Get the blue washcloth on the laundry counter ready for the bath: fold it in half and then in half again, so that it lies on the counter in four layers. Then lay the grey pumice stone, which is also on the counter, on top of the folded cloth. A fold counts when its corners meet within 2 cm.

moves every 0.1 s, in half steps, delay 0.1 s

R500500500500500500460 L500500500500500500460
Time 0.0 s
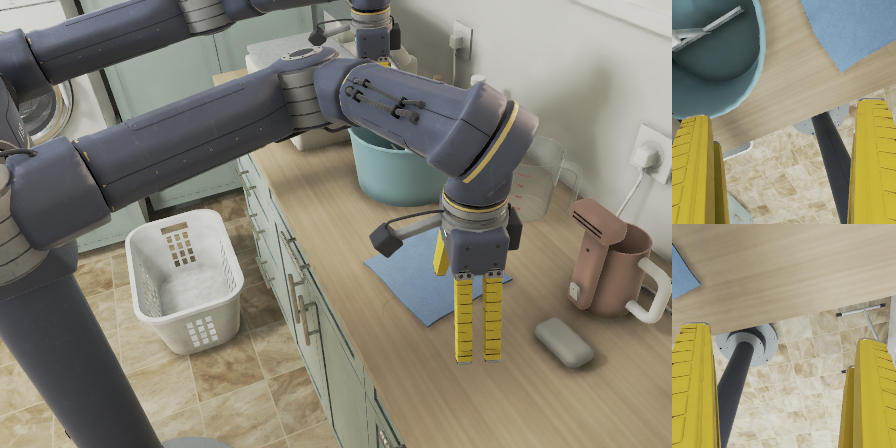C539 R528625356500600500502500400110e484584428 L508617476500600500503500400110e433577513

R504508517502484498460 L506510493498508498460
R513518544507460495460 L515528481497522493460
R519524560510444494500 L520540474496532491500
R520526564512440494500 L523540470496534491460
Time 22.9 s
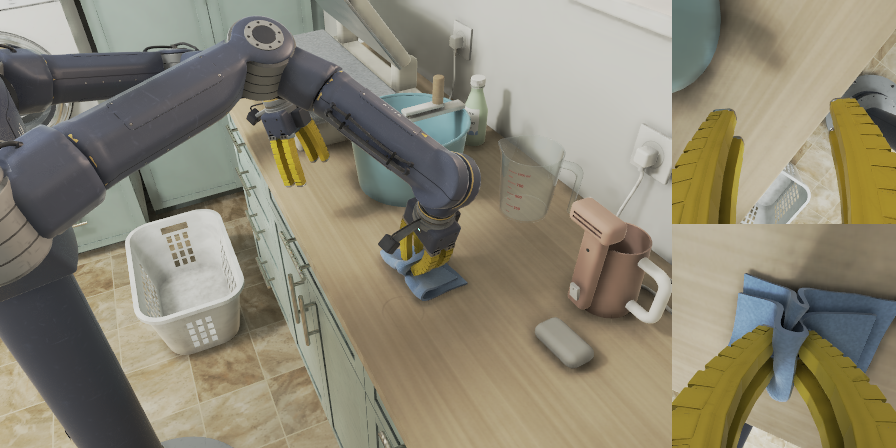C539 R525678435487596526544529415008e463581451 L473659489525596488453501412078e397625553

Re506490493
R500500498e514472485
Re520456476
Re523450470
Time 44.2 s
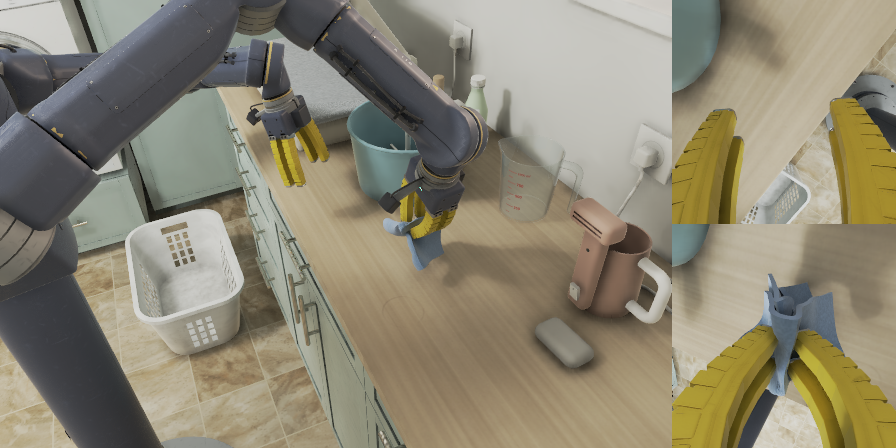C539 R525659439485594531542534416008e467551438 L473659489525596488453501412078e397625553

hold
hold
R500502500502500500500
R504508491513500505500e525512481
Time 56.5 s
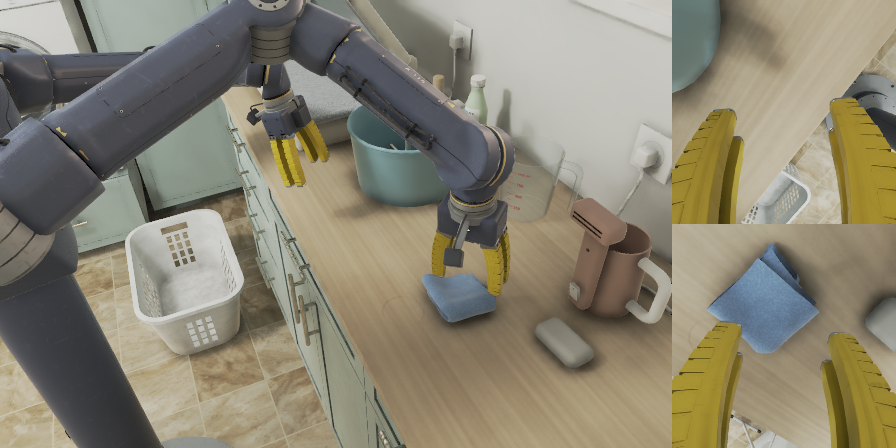C539 R541660408506600505588497452071e470561440 L473659489525596488453501412078e397625553

R464510541485438505500e468484525
R464512541485438503500e468488525
R465528537487440503500
R468544534487446503500e479512522
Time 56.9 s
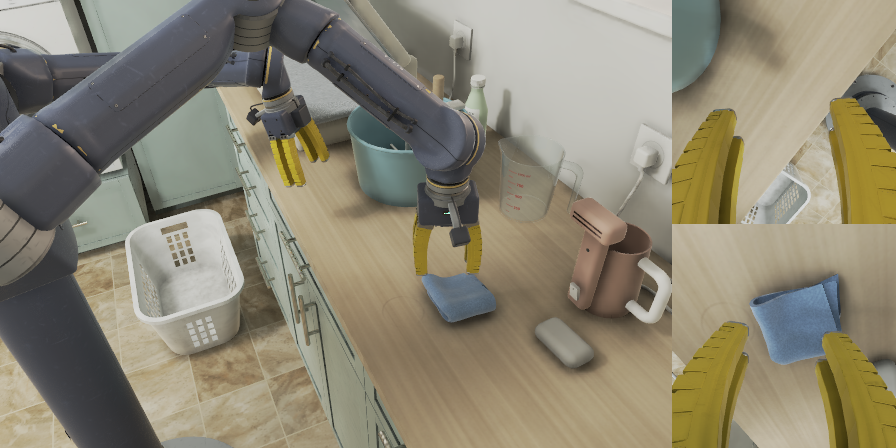C539 R534662415503600496600497493063e462559446 L473659489525596488453501412078e397625553

R478548524491462504500e491516512
R486546515496478501500e500522508
R494544507498490500500e505526505
R498540502
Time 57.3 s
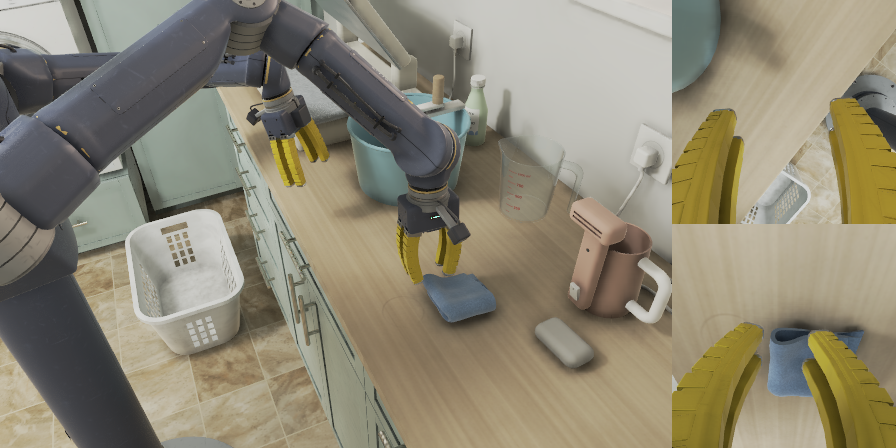C539 R528673422504599489596500529039e460562450 L473659489525596488453501412078e397625553

R500524500
hold
hold
hold
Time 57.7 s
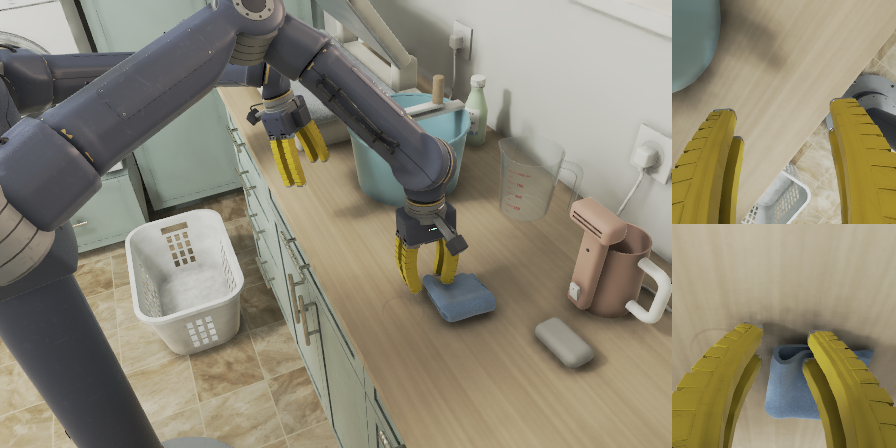C539 R527678422504599489595500530038e461566450 L473659489525596488453501412078e397625553

R502500500500500500461
R504500501
hold
R502502500
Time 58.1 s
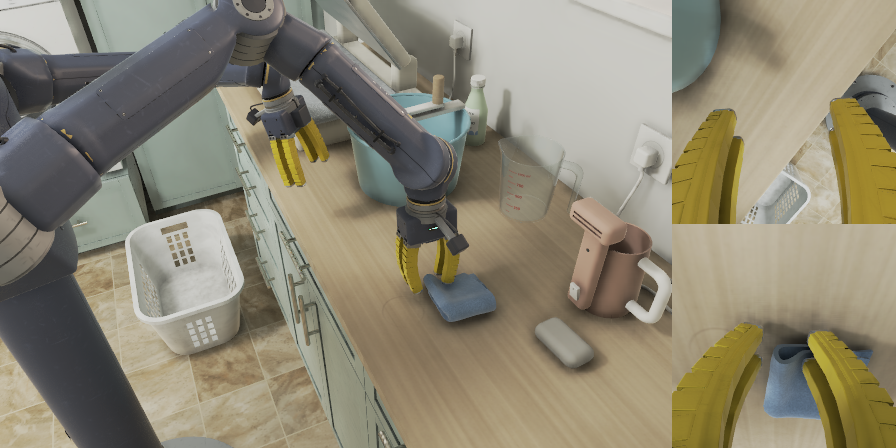C539 R528678423504599489595500530038e461566450 L473659489525596488453501412078e397625553

R502502500
R502502500
R502500500
R502500500
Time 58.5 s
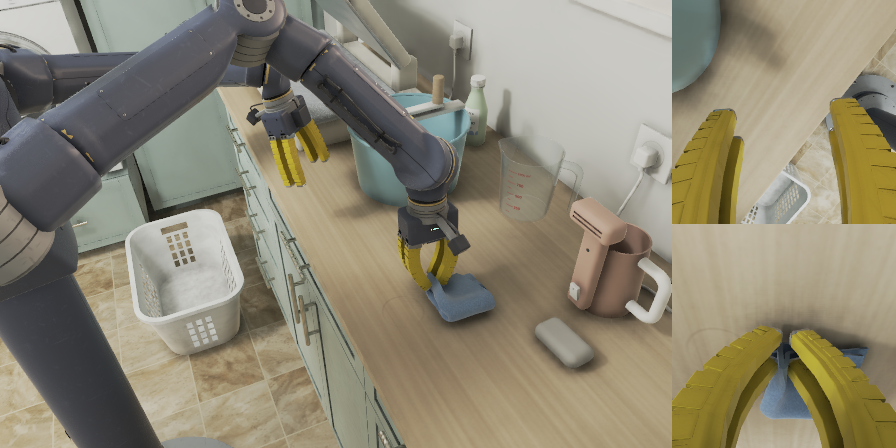C539 R528678423504599489595500530004e461567450 L473659489525596488453501412078e397625553

R502502500
hold
hold
R500498500
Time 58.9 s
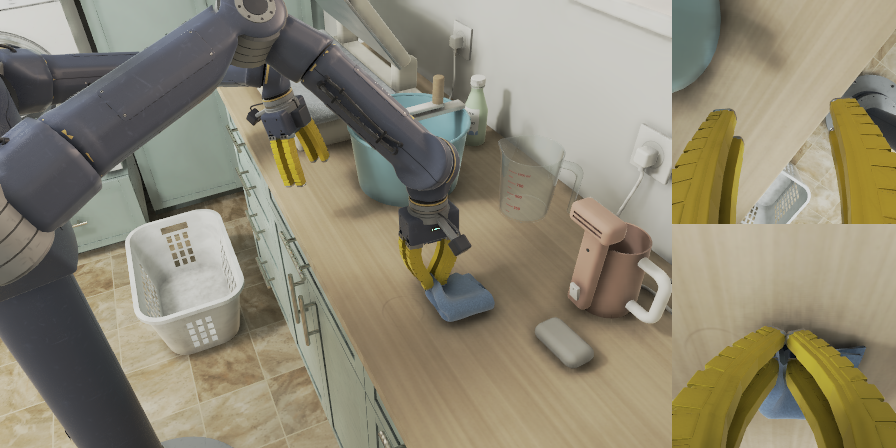C539 R529678423504599488595500530000e461567450 L473659489525596488453501412078e397625553

R502482498506500501500
R505464495513500505500
R510456490515500505500
R513458489515500505500
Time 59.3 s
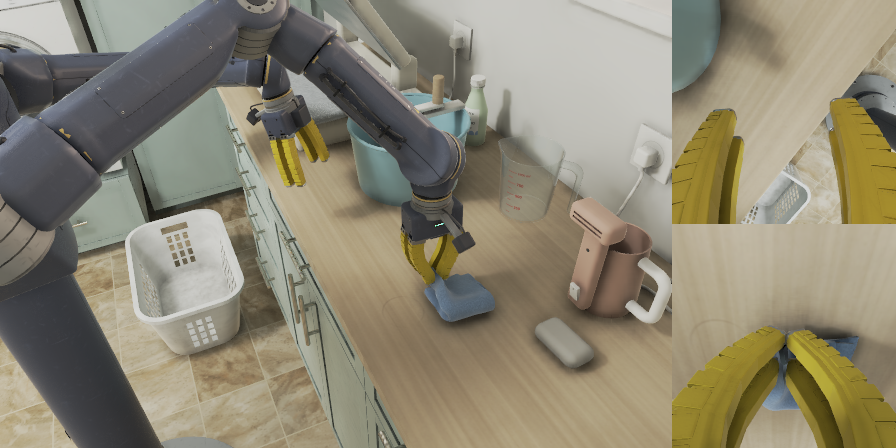C539 R530673422502600494595500530000e463563447 L473659489525596488453501412078e397625553

R515460487517500506500
R519460480517500506500
R524460475517500506500
R525464473517500506500e531480452
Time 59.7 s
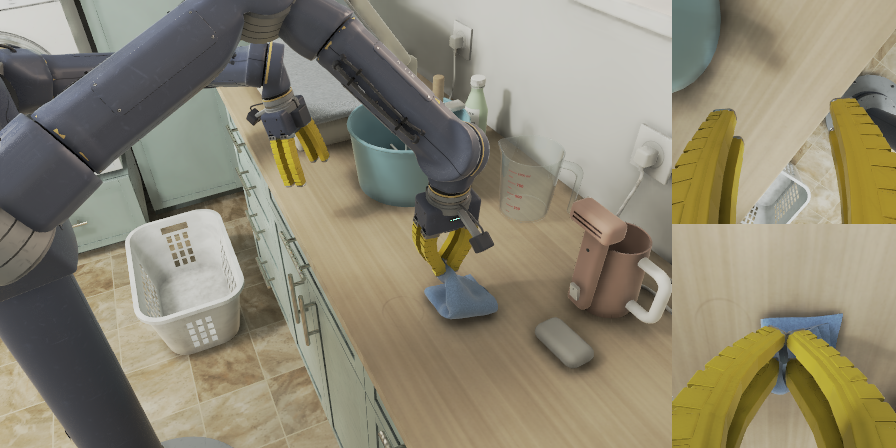C539 R533664418498600507595500530000e469554438 L473659489525596488453501412078e397625553

R526468469519500506500e532494458
R528472467519500506500e535500455
R529476463521500507500e539502447
R526480465519500506500e536504449
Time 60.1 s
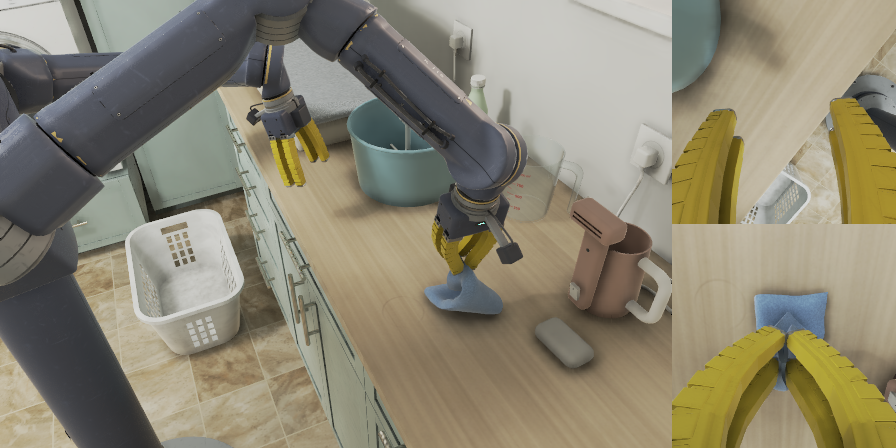C539 R539657411493598521595500530000e476551427 L473659489525596488453501412078e397625553

R516488477512500503500e522504468
R503496495506500501500
hold
hold
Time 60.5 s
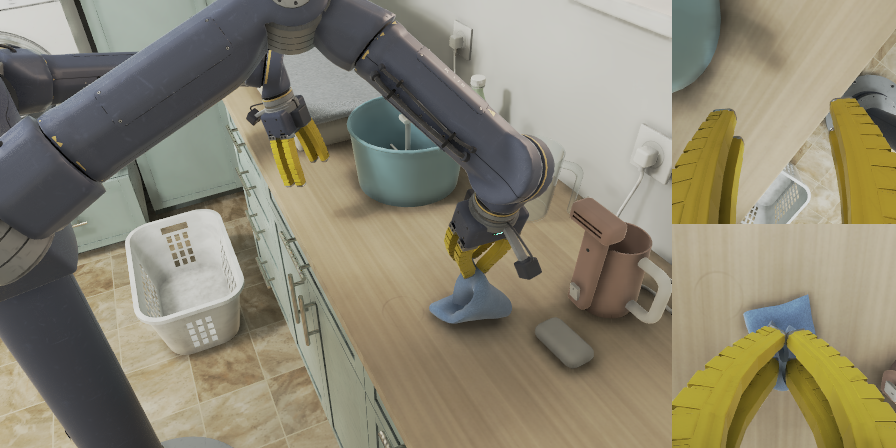C539 R542655408491595528595500530000e481552420 L473659489525596488453501412078e397625553

hold
hold
hold
hold
hold
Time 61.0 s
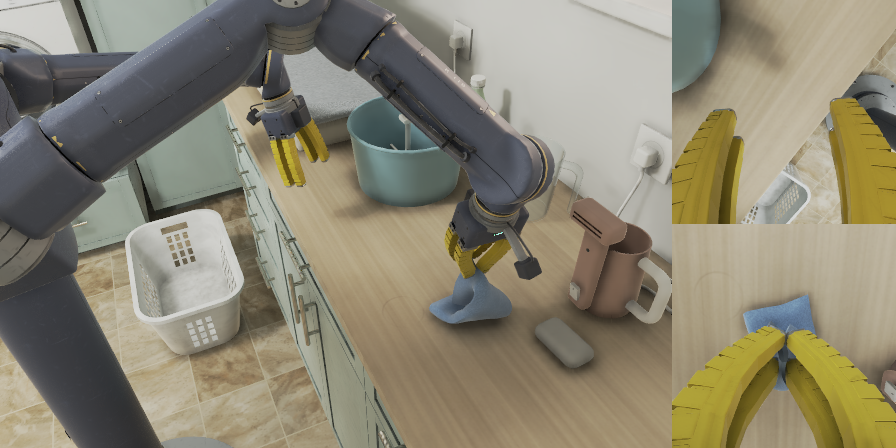C539 R542655408491595528595500530000e481551420 L473659489525596488453501412078e397625553

hold
hold
hold
hold
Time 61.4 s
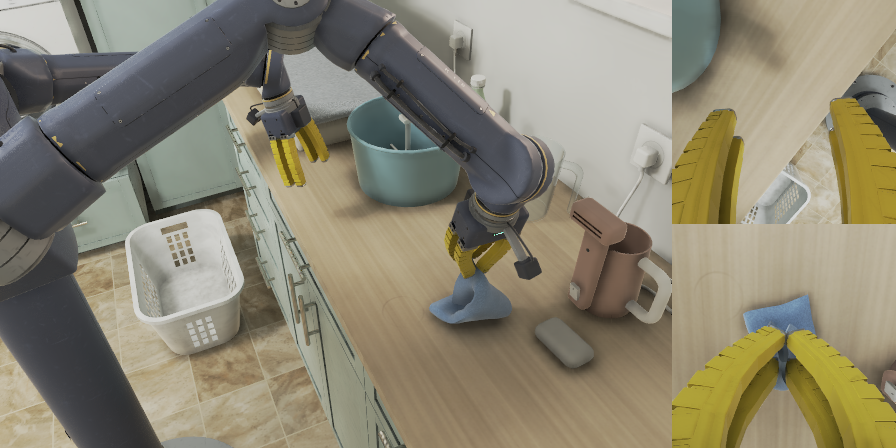C539 R542655408491595528595500530000e481551420 L473659489525596488453501412078e397625553

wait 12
R505498495496520507500e499526520
R510498490493540515500e500542527
R512498491492546517500
R511498488492548517500
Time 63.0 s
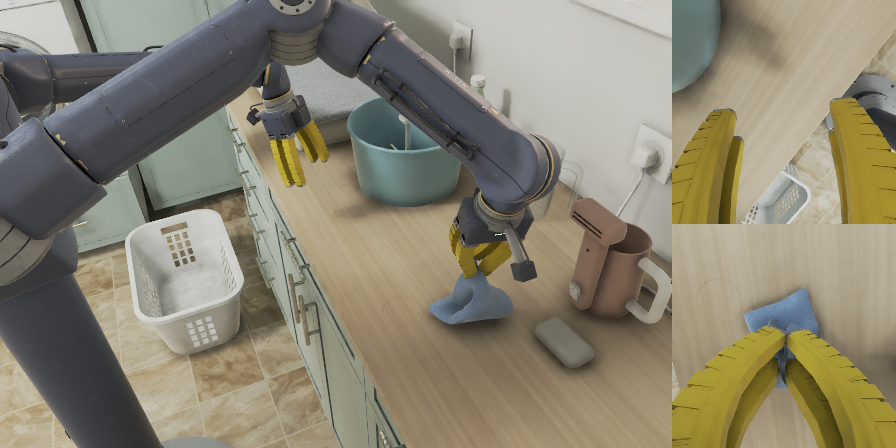C539 R543655407490596527599506516000e481556423 L473659489525596488453501412078e397625553

R511498488492548517500
R512498491492546517500
R511498488492546517500
R509498486492548517500
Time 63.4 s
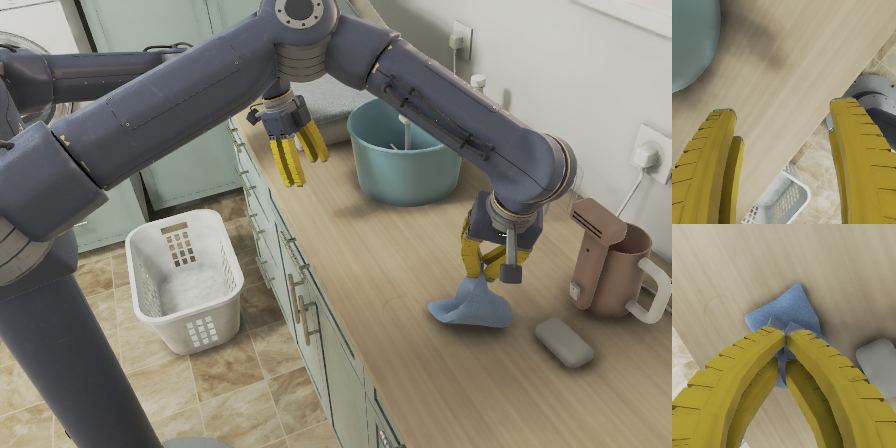C539 R546654404486596525595520475000e482562424 L473659489525596488453501412078e397625553

R510500484493548515500
R510502484493548513500e510518492
R508502481493548513500
R506502481493548513500
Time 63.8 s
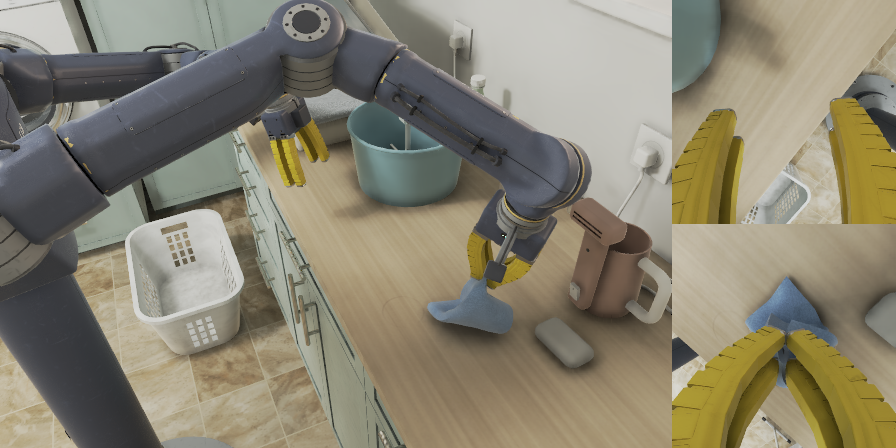C539 R548654400485596525576527442000e484567423 L473659489525596488453501412078e397625553

R506502481493548513500
R506502483493546511500
R505500489496528507500
hold
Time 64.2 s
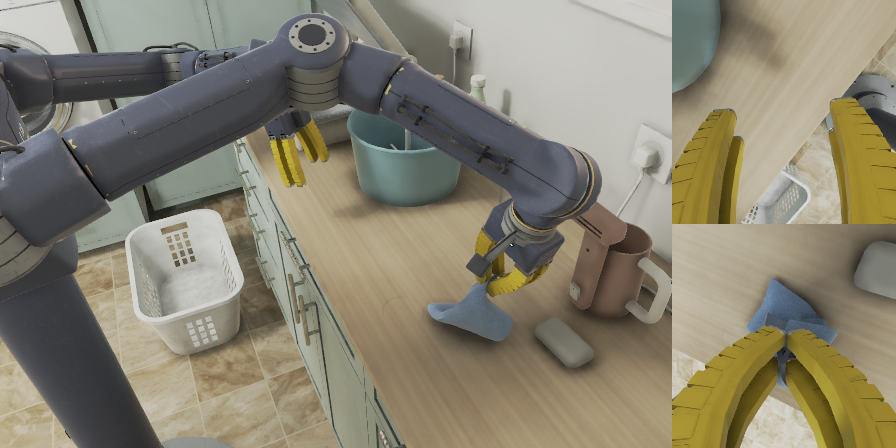C539 R549654397485596525552529420000e486572422 L473659489525596488453501412078e397625553

hold
R500500500500500500500
R500500500
hold
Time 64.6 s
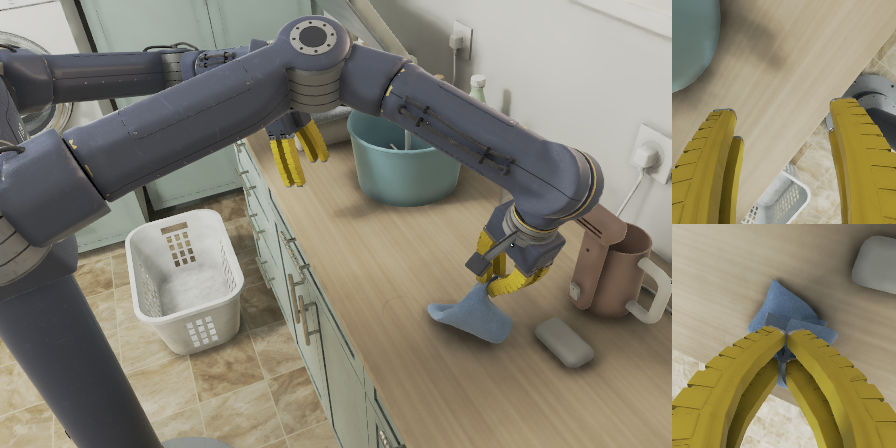C539 R549654396485595526548530418000e486573422 L473659489525596488453501412078e397625553

hold
hold
hold
hold
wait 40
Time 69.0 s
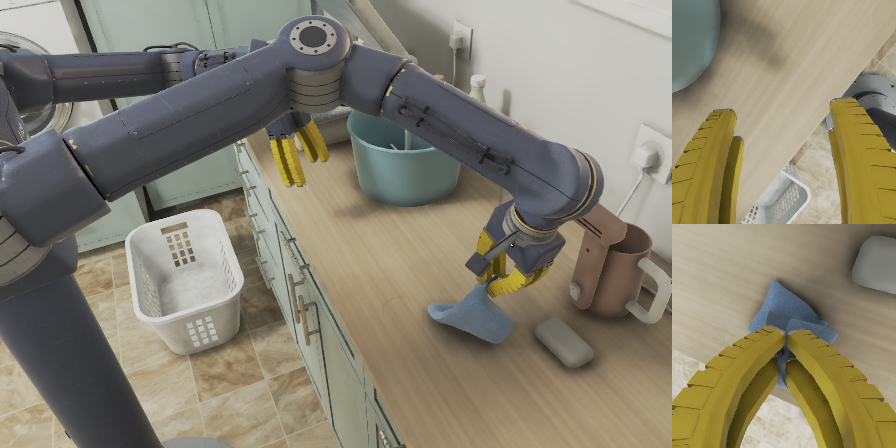C539 R549654396485595526548530418000e486573422 L473659489525596488453501412078e397625553

hold
hold
hold
hold
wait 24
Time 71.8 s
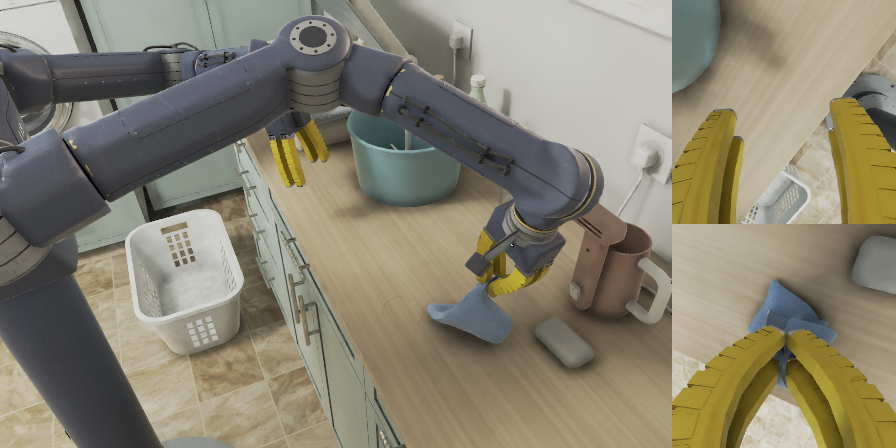C539 R549654396485595526548530418000e486573422 L473659489525596488453501412078e397625553

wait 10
Le501490504
Le502468511
Le502450517
Le502444517
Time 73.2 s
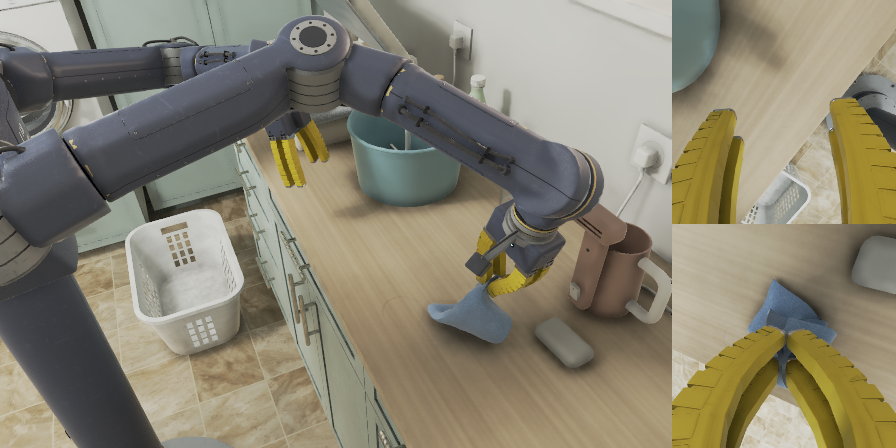C539 R549654396485595526548530418000e486573422 L473659489525596488453502412078e397622554

Le503442515
Le503440513
Le504440511
L515502481498502498460e515460495
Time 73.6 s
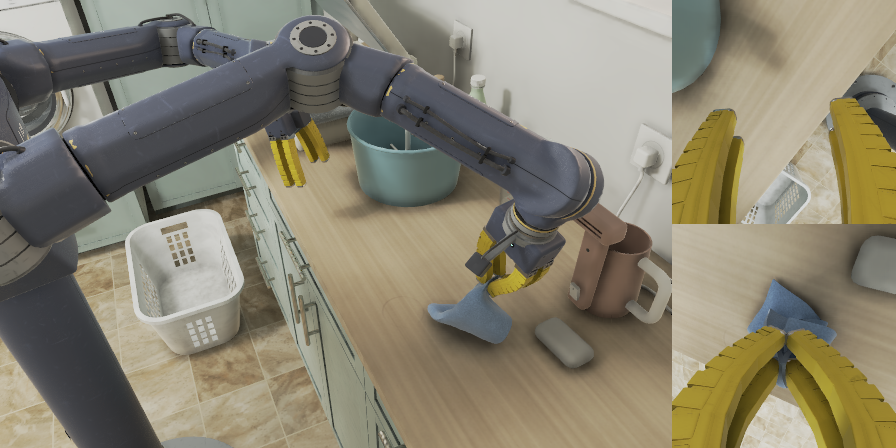C539 R549654396485595526548530418000e486573422 L473659489525596489453502412078e398609557

L539506445495504495460
L557510421494506492460
L565512414492508490500
L563512412492508488460
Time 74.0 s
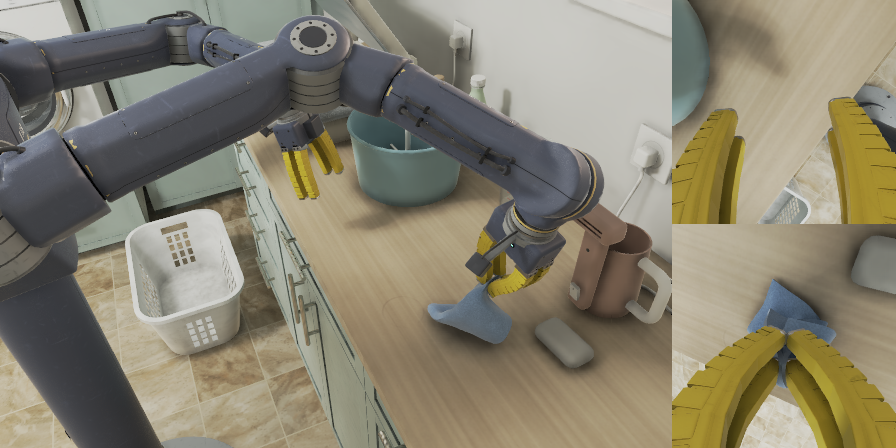C539 R549654396485595526548530418000e486573422 L480660479527595485451501413076e405606551

L563512414492506488460
L563510412492506488461
L563510414492508488500
L563510414492508488500
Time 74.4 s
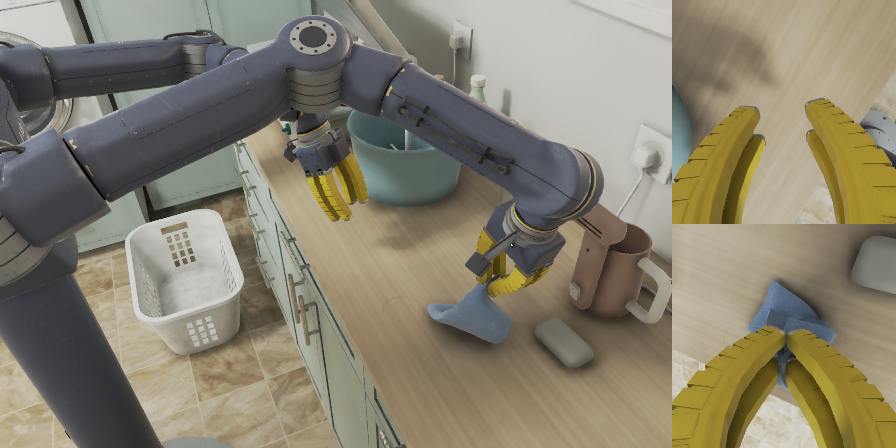C539 R549654396485595526548530418000e486573422 L496663457534591477445500416038e417612537

L563512414492506488500e538540424
L565510412492506488500
L565512412492506488500
L563512414493508486500
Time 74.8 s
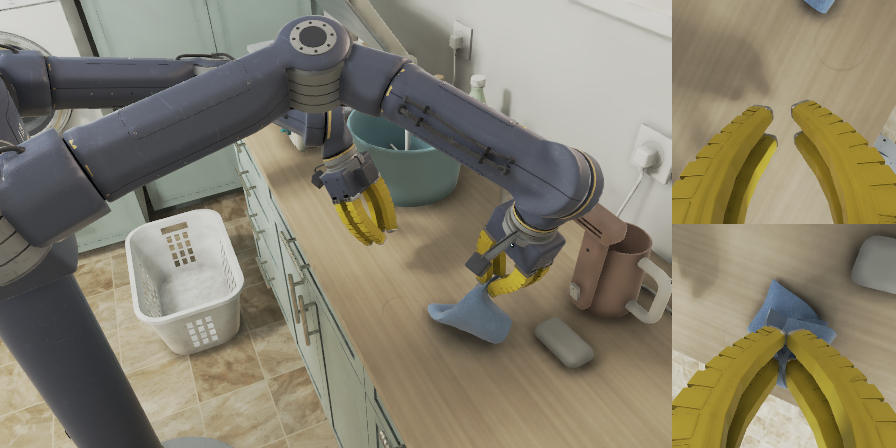C539 R549654396485595526548530418000e486573422 L508665441538588471441499419016e426619520

L562512416493508486500
L559512421492506490500
L556518426494504492500
L551522436
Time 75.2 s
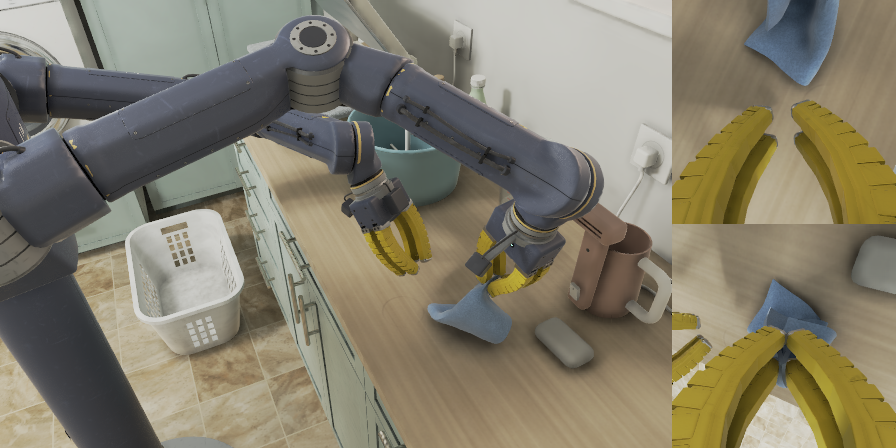C539 R549654396485595526548530418000e486573422 L521668422543583464437499423016e432624501

L545526445
L539528454
L533528462
L523528472e505500452
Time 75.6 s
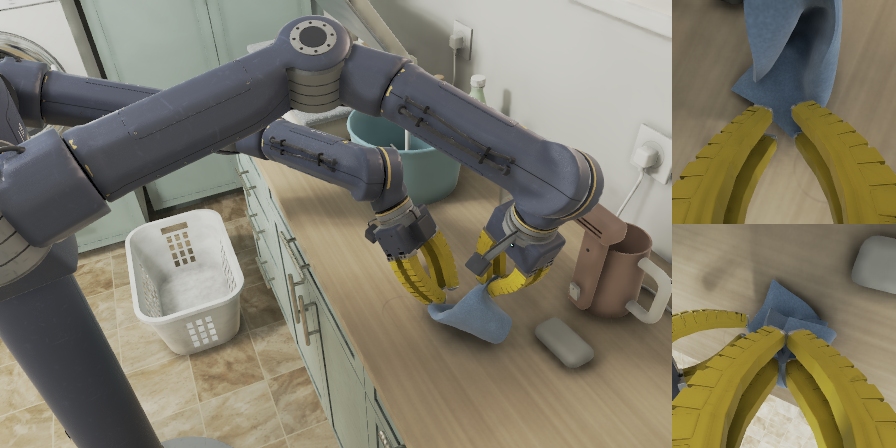C539 R549654396485595526548530418000e486573422 L532674408544582463436499423016e436625483

L514528483e505494470
L510524492e504494484
hold
L500504500500500498500
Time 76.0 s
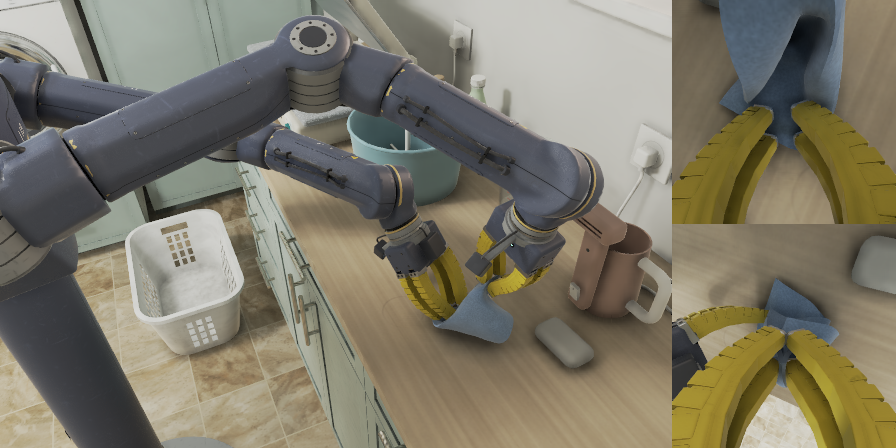C539 R549654396485595526548530418000e486573422 L535679405544582463436500423015e437624474

hold
hold
L502504502
hold
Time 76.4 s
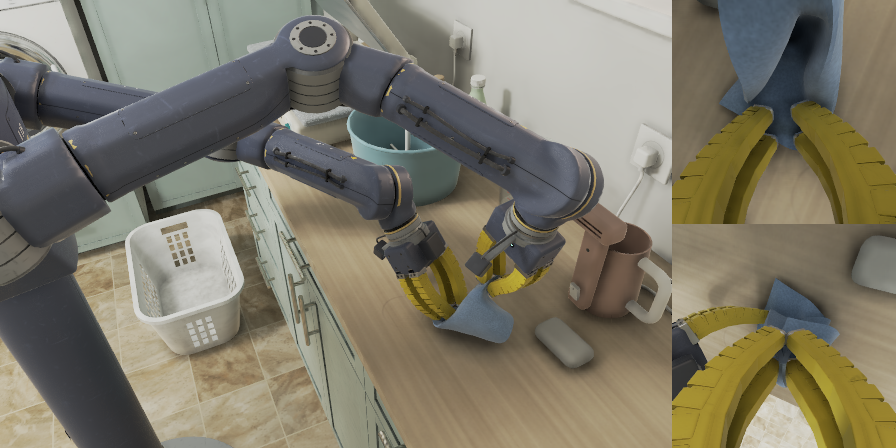C539 R549654396485595526548530418000e486573422 L535679405545581463436500423015e437624474

hold
hold
hold
hold
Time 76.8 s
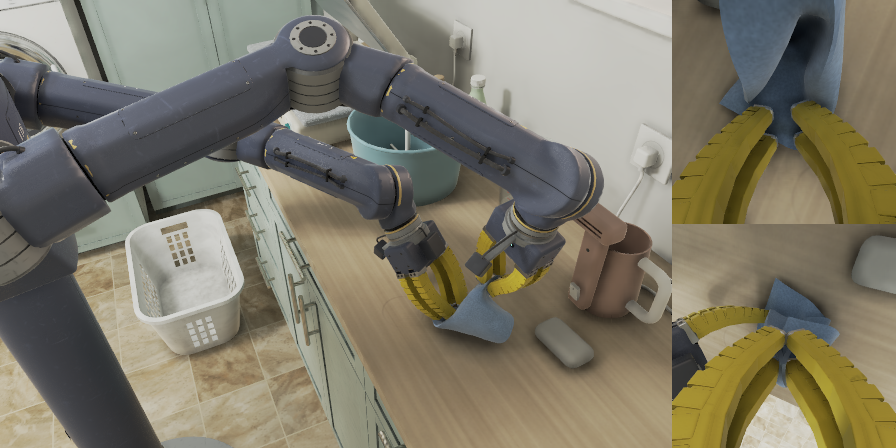C539 R549654396485595526548530418000e486573422 L535679405545581463436500423015e437624474

hold
hold
hold
hold
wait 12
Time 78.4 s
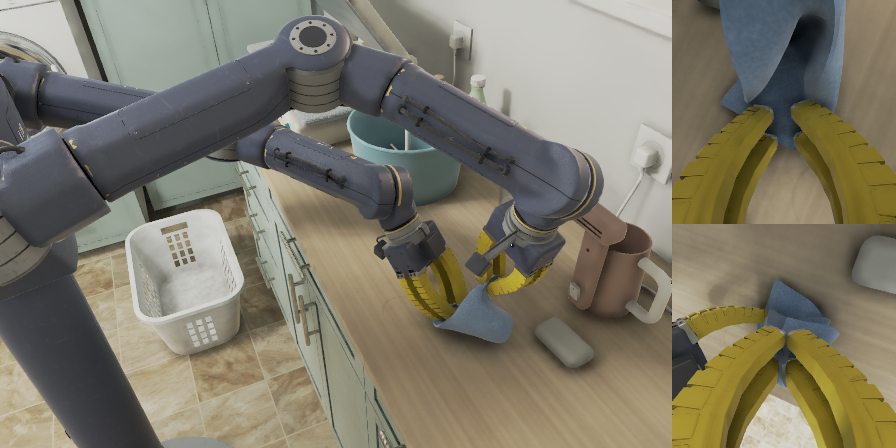C539 R549654396485595526548530418000e486573422 L535679405545581463436500423015e437624474

hold
hold
hold
hold
hold
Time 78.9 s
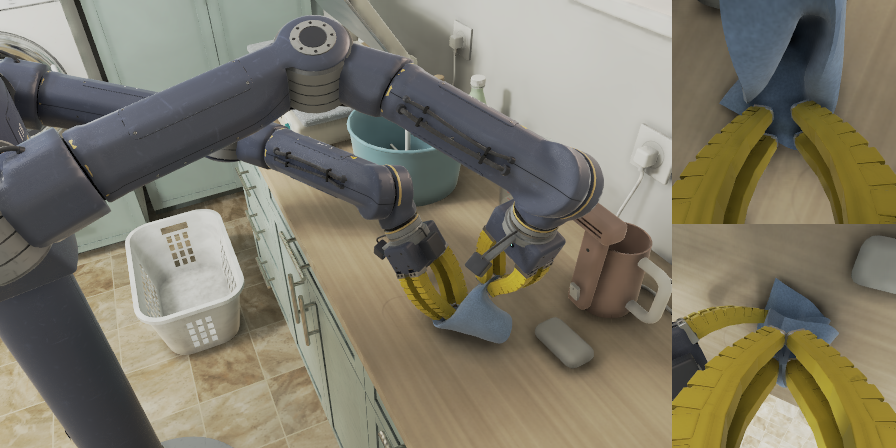C539 R549654396485595526548530418000e486573422 L535679405545581463436500423015e437624474

hold
hold
hold
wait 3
R507504487497520505500
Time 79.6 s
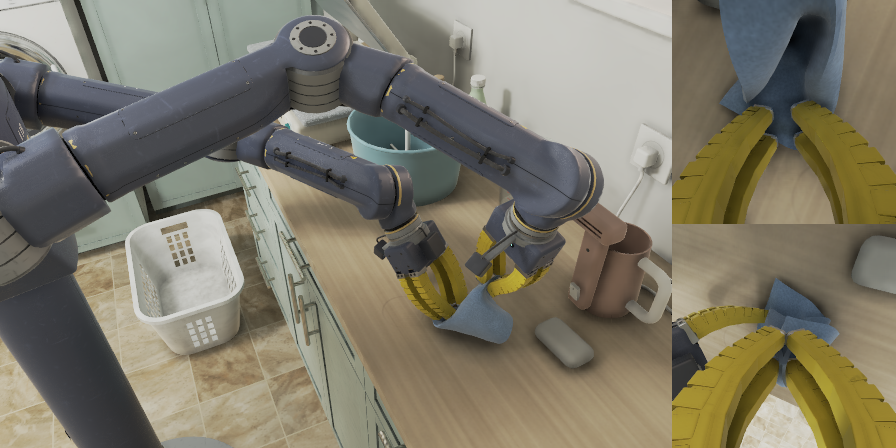C539 R549654396485595526548530418000e486573422 L535679405545581463436500423015e437624474

R512506472493540511500
R516506465493548513500e516520477
R516504467493548513500
R513506470493546513500
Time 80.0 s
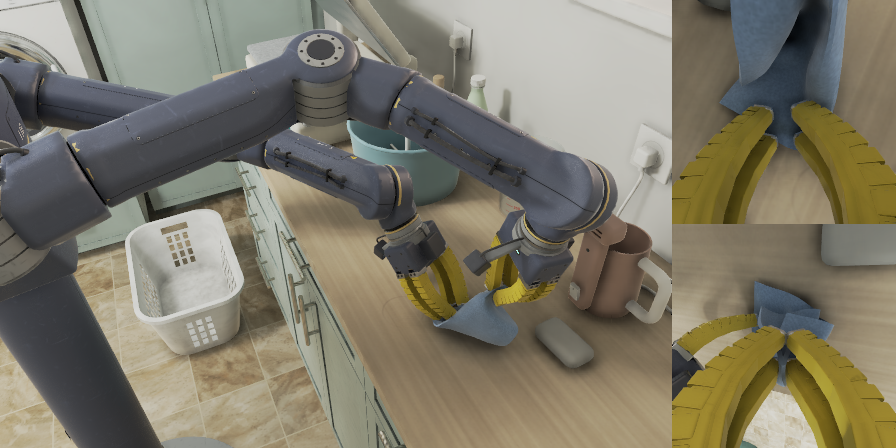C539 R552655390485595526521528406000e489576419 L535679405545581463436500423015e437624474

R513508470493548513500
R511508472491548510500
R510508474491546510500
R508510473493546513500
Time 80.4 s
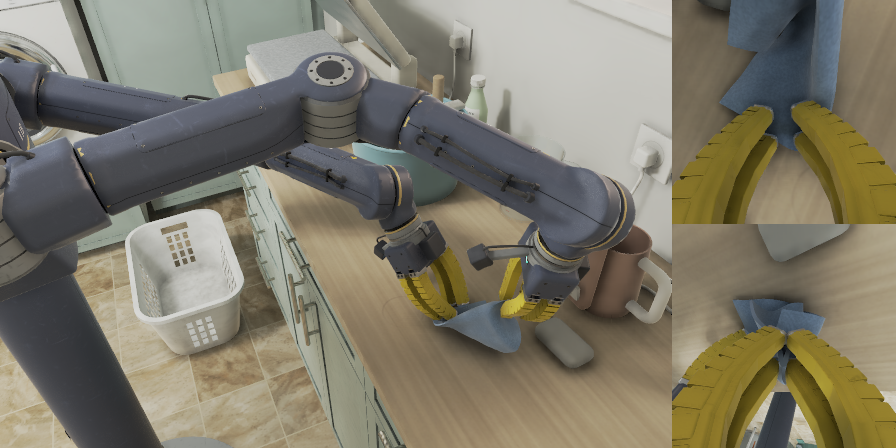C539 R554657384485596525484523404000e491582415 L535679405545581463436500423015e437624474

R508510473493548513500e511520480
R506510475493548513500
R505508477493544511500 L500504502
R504508482496526507500
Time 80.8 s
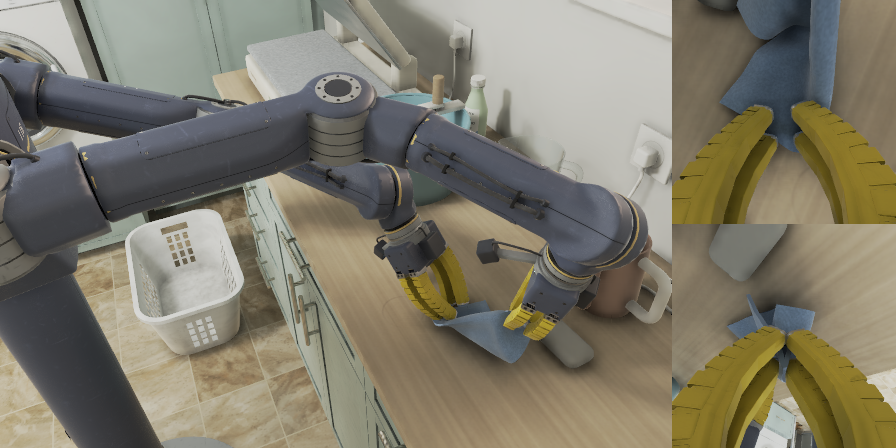C539 R556659378485596525449514415000e493588411 L535679405545581463436500423016e437624474

R501502496500508502500
R502498500
hold
hold
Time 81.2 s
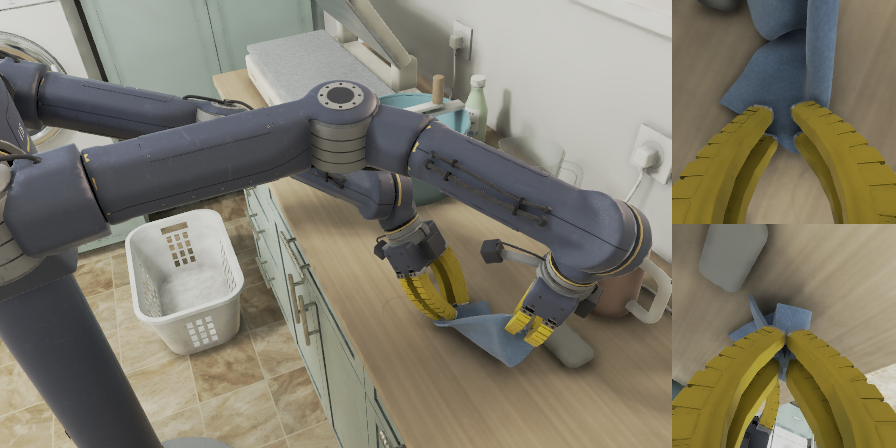C539 R556660377485595526442513419000e494590409 L535679405545581463436500423015e437624474

hold
hold
R500500500
hold
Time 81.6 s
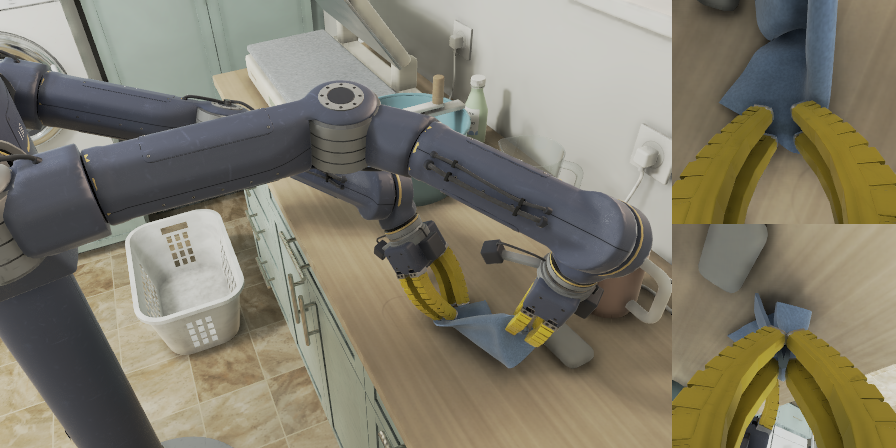C539 R556660377485595526442513419000e494590409 L535679405545581463436500423015e437624474

hold
hold
hold
hold
hold
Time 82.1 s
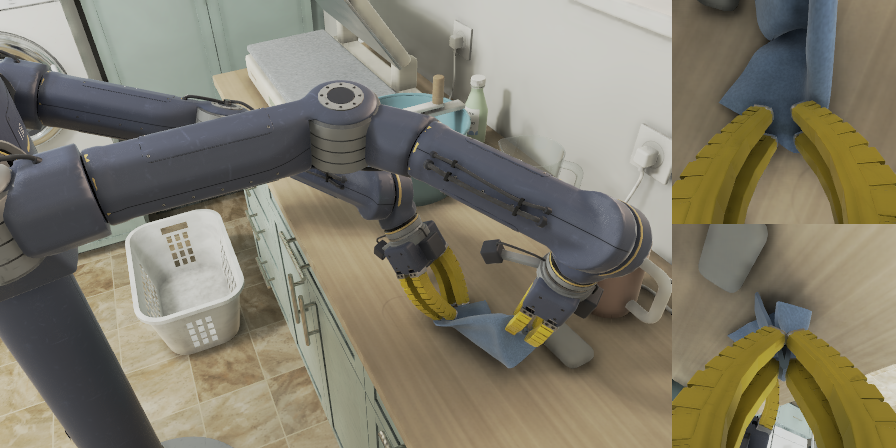C539 R556660377485596526442513419000e494590409 L535679405545581463436500423015e437624474

hold
hold
hold
hold
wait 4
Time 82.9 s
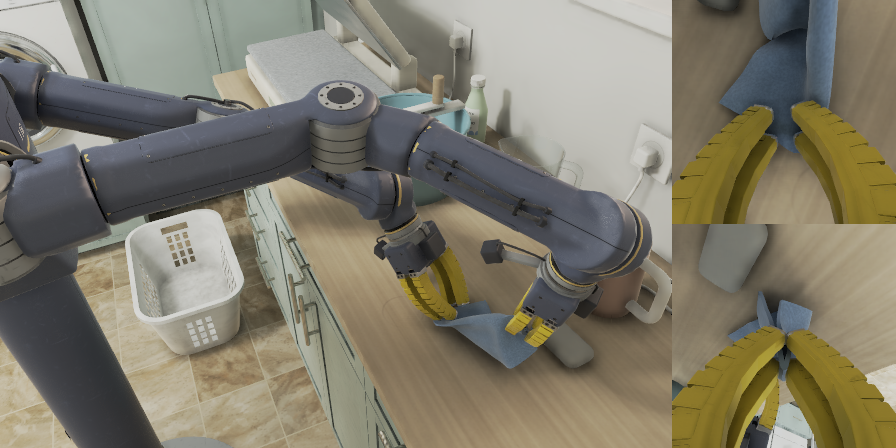C539 R556660377485596526442513419000e494590409 L535679405545581463436500423015e437624474

hold
hold
hold
hold
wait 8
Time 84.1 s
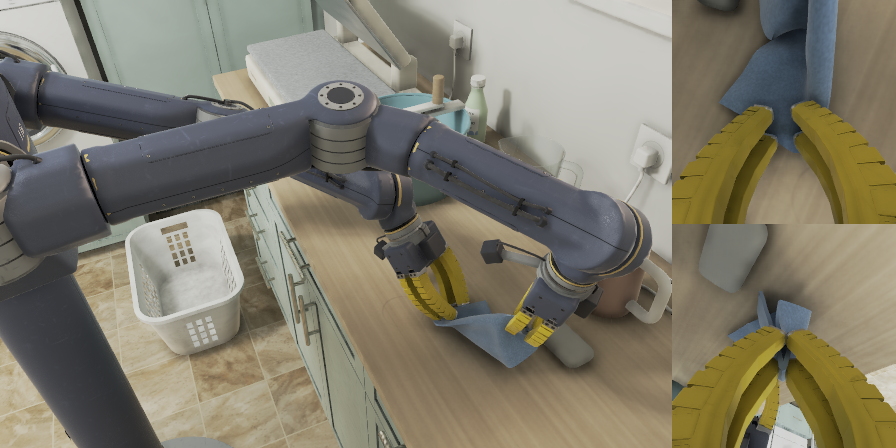C539 R556660377485596526442513419000e494590409 L535679405545581463436500423015e437624474

hold
hold
hold
hold
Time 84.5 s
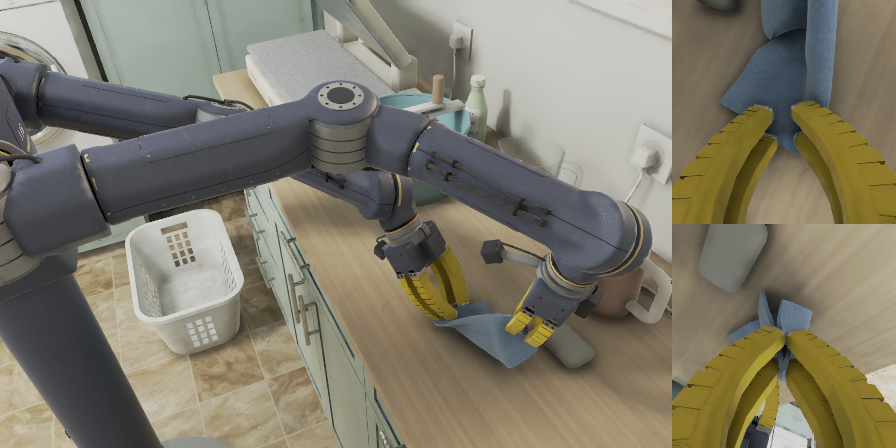C539 R556660377485596526442513419000e494590409 L535679405545581463436500423015e437624474

R494506490508510492500
R486512480518518484500
R483516476523520481500
R484516478523520481500
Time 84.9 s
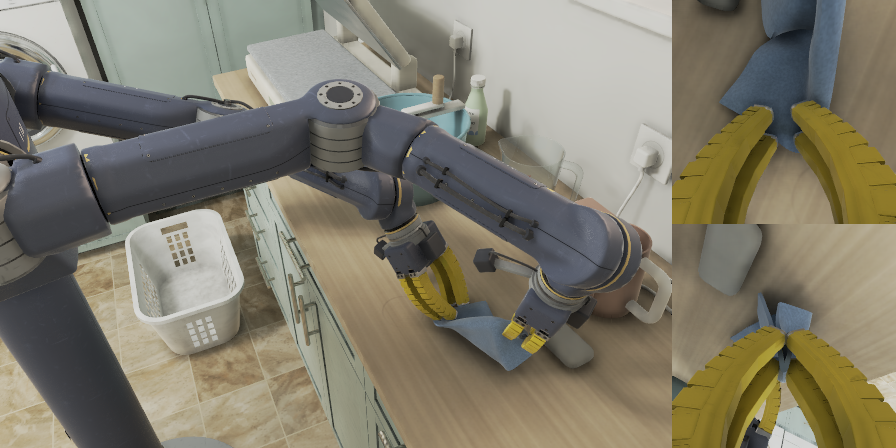C539 R555661375493594533438522425000e494590410 L535679405545581463436500423015e437624474

R483516478520520482500
R481516477520522482500e504494493
R477520476516524485500
R472522477509526488500
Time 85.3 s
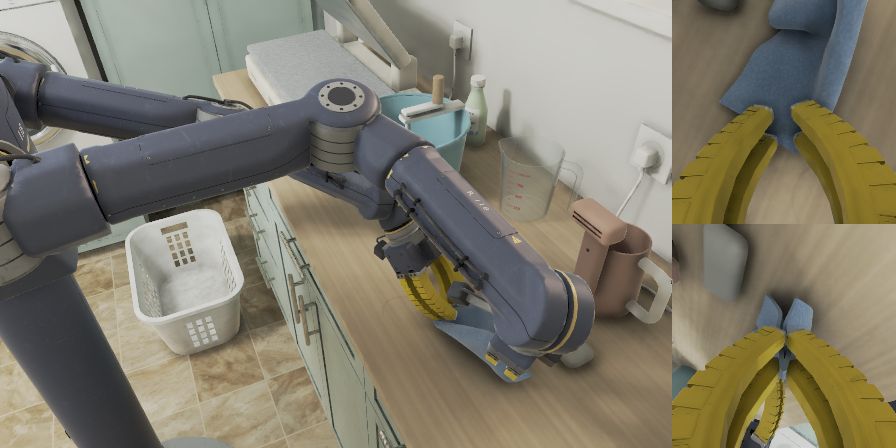C539 R551665370513587547432543441000e494589409 L535679405545581463436500423015e437624474

R468524478504530491500
R466524478502530492500
R466526480499530496500
R467526482494528501500
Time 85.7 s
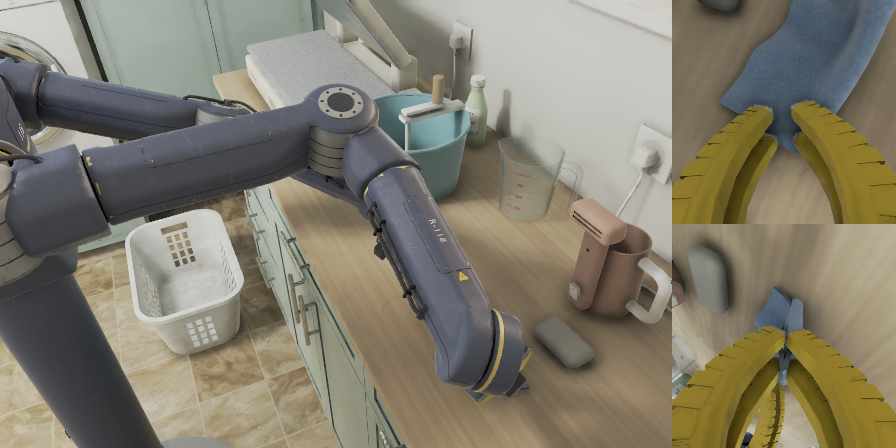C539 R544669365531583546425551458000e493593413 L535679405545581463436500423015e437624474

R468526487491528502500
R470524489492526500500e477534538
R481516492494516499500e487518522
Re494506507
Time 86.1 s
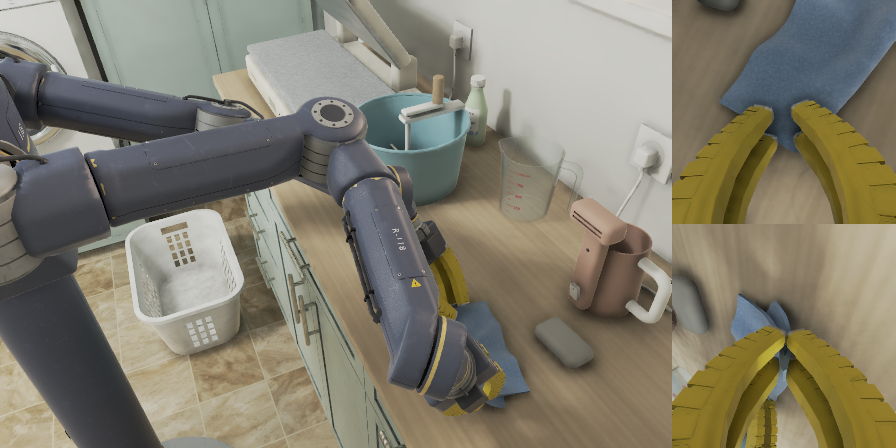C539 R537675362540585535418550473000e488601420 L535679405545581463436500423015e437624474

hold
hold
R498500520500496502500 L490504518500494500500
R494500538500490500500 L479504538500490500500
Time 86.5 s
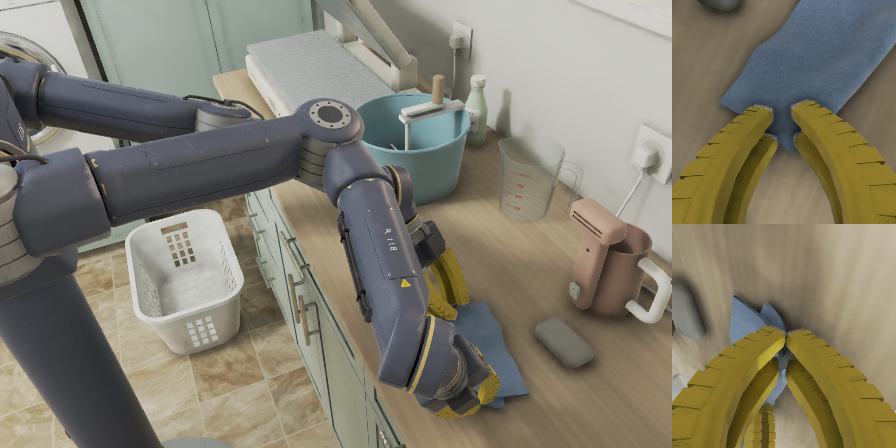C539 R536676361541585533417550474000e487602421 L535679405545581463436500423015e437624474

R492500554500486500500 L471504555500486500500
R491500559500484500500 L466504560500484500500
R491500568500482500500 L462504567502482500500
R489498573502480500500 L460504575502480502500
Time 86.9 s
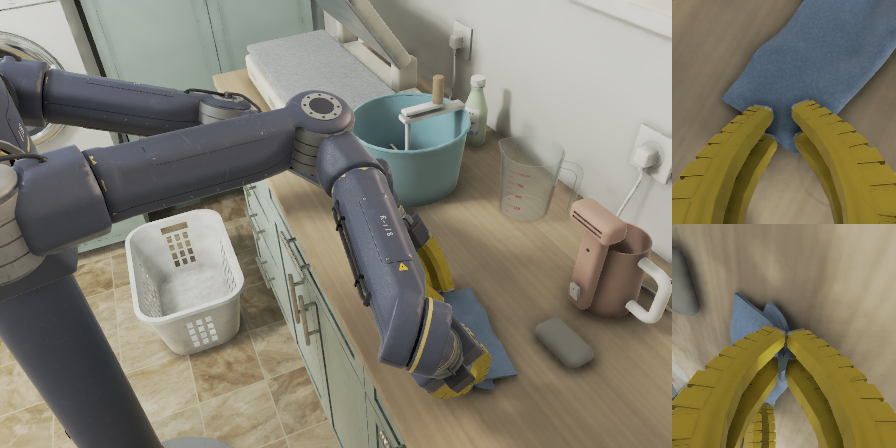C539 R534676372537585536420549466000e483601428 L529679414549581467444500417016e434626489

R489500575502480500500 L460504575500480502500e476502581
R489500577500480500500 L459504573500482500500
R491500576500480500500 L461504571502482500500
R493500566500482500500e472488533 L467504562502482502500
